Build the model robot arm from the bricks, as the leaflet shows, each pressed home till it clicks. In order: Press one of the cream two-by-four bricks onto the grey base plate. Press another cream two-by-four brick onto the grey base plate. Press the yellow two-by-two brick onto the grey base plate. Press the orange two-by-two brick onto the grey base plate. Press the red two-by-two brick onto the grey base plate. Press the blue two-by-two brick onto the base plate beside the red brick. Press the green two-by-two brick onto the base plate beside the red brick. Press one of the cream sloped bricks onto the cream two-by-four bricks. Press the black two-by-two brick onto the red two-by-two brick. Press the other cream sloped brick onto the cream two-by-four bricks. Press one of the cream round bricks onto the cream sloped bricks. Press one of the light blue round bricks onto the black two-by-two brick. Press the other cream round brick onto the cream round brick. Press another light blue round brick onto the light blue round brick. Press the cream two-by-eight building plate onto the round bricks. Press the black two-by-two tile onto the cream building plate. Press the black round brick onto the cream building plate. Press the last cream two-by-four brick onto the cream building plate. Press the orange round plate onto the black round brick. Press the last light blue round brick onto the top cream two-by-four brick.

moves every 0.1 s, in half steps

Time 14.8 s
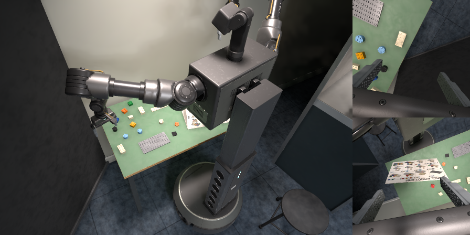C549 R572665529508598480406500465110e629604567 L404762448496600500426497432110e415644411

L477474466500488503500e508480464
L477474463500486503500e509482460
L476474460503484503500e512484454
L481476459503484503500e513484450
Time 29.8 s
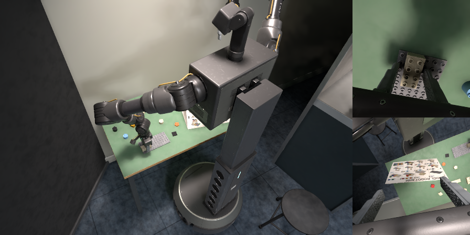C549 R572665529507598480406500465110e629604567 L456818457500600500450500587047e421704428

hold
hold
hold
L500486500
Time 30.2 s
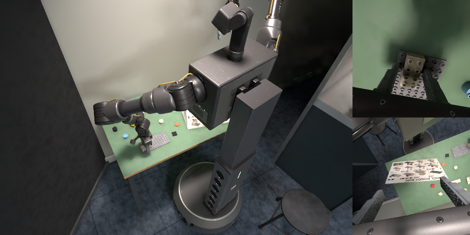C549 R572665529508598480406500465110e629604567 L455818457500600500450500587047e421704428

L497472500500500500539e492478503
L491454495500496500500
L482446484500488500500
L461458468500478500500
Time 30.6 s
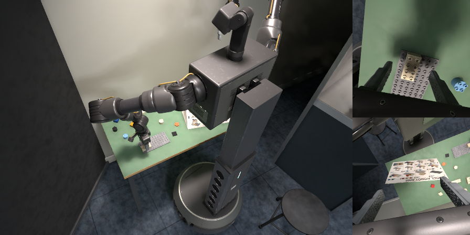C549 R572665529508598479406500465110e629604567 L453809456500600500447499585073e418697425

L443480452499470499500
L430492443499464499500
L423496442500462500500
L422496441500460500500e499470426
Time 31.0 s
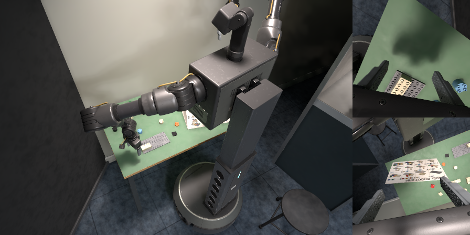C549 R572665528508598480406500465110e629604567 L437806443500600500425500566086e416691408

L426496442500462500500e502474438
L433496449500466500500e503476449
L444496455499472501500
L460498470499480501500
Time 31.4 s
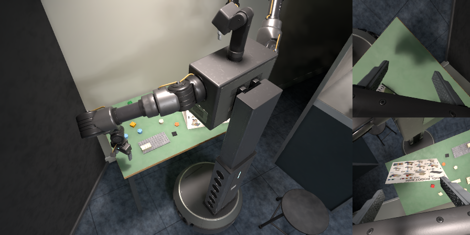C549 R572665529508598480406500465110e629604567 L424805432500600499412500547086e417686397

L476498484500488500500
L488498492
hold
hold
hold
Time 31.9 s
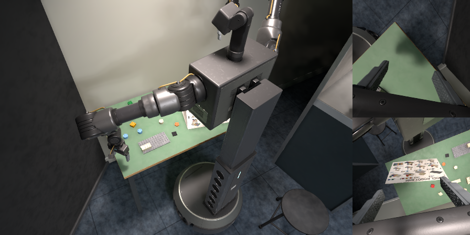C549 R572665529508598480406500465110e629604567 L422805431500600500410500544086e417685395

B500500498
B500500492
B500500482
B500500473
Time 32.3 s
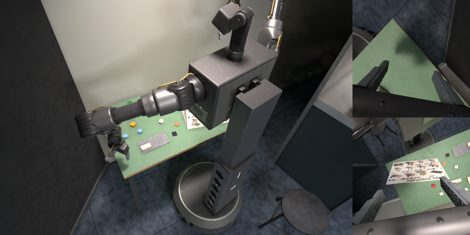C549 R574665528507598479405500467110e632604565 L422805434500600500411500546086e416685398

R504500501500502500500 L502500504 B500500464
B500500456
B500500447
L500498500 B500500442
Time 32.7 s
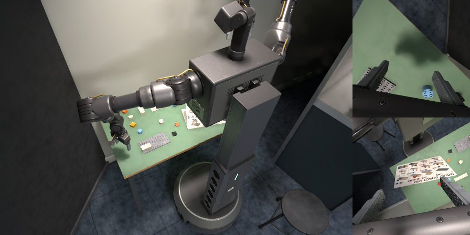C549 R585665527504598479402500481110e647604556 L422805454500600500418500557086e411685419

B500500435
R503500500 B500500431
L501500501 B500500425
B500500421
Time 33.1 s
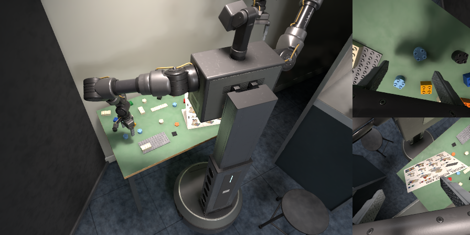C549 R602665522500598478400500501110e669604538 L427805484500600500431500573086e410685452

B500500420
B500500419
B500500418
B500500419
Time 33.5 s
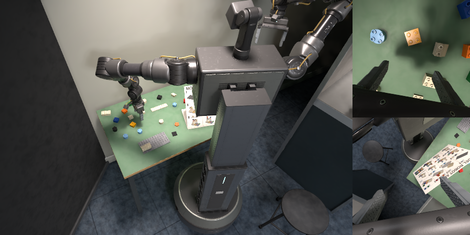C549 R620665512494598479403500526110e689604510 L442805518500600499451500587086e417685491

B500500422
B500500424
B500500427
B500500432
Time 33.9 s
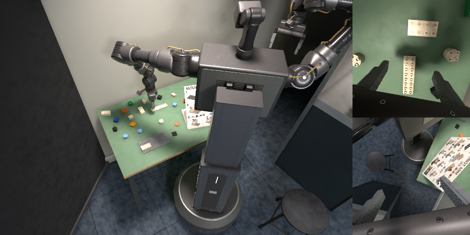C549 R635665498490598481412500547110e701604481 L462805545500600499473500596086e432685525

B500500440
B500500447
L499500499 B500500454
B500500461
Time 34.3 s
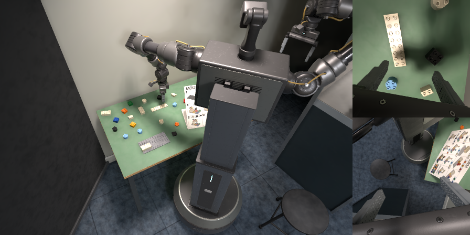C549 R643665486487598483421500561110e706604459 L480805561500600499489500599086e447685547

R499500501 B500500469
L499500499 B500500479
B500500488
L496500499 B497500496
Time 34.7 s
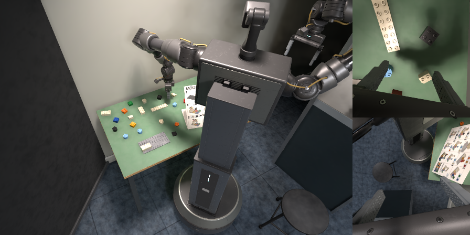C549 R646665481485598484426500567110e706604449 L489805567500600500496500600086e454685555

B486500500
B471500501
B458500501
R492496482 B452500501
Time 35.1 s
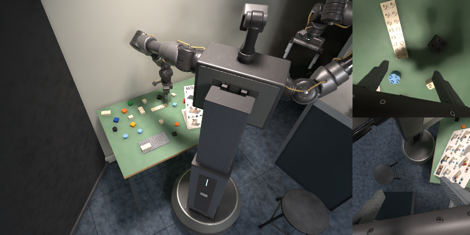C549 R642666473485597483426500567110e702604439 L484806558499600499496501600086e449685545

B455500500
B465500500
L505504507500500500500 B482500500
B495500508
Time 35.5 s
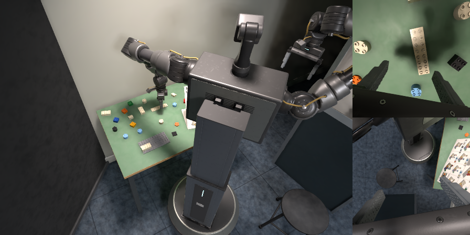C549 R634665455486598485425500567110e695604426 L477805542500600501496499600086e443685531

B501500523
B501500540
L493500496 B500500548
R490496491 B499500543
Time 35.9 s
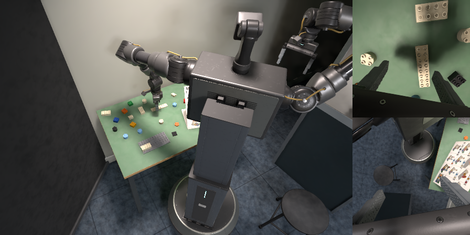C549 R631666466487598482419500559110e694604440 L466805536500600500486500599086e433685519

B499500529
L506498503
R510502504
hold
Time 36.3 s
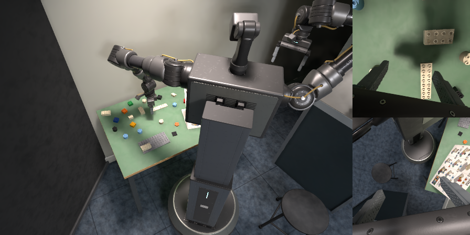C549 R628665469488598482416500555110e693604446 L460805530500600500481500598086e428685512

hold
R496498496
hold
hold
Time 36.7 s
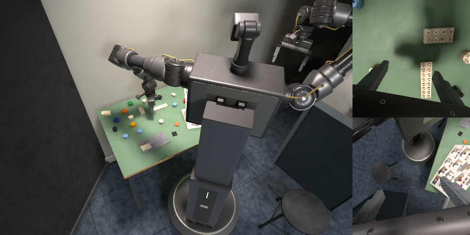C549 R628665468488598482416500555110e693604446 L460805530500600500481500598086e428685512

hold
hold
hold
L486500504500494500500
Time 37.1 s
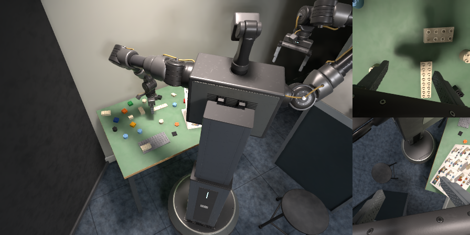C549 R629665469488598482416500555110e693604446 L460805530500600500481500598086e428685512

L471502509500488500500
L447502520500480500500
L428504530500472500500
L422510530500470500500
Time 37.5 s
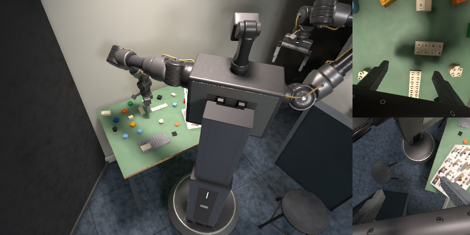C549 R628665469488598482416500555110e693604446 L450806534500600500467500594086e425684509

L434516526500472500500
L456522517500482500500
L482522508
L496514502501498501500
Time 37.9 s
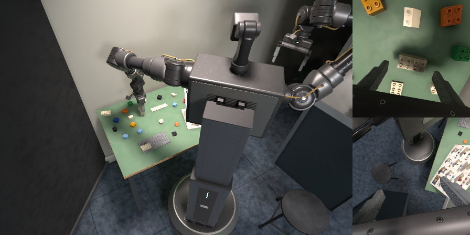C549 R628665469488598482416500555110e693604446 L440810537500600499455501589086e426687509

hold
hold
hold
L499508499
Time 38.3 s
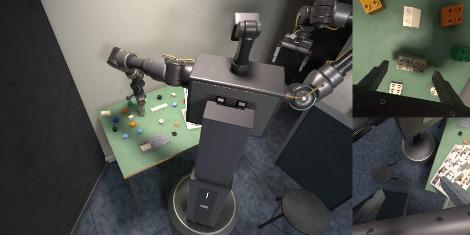C549 R628665469488598482416500555110e693604446 L440811538500600500454500589086e426687509

L499518501
L499532501
L500540500
L500534497e518522513
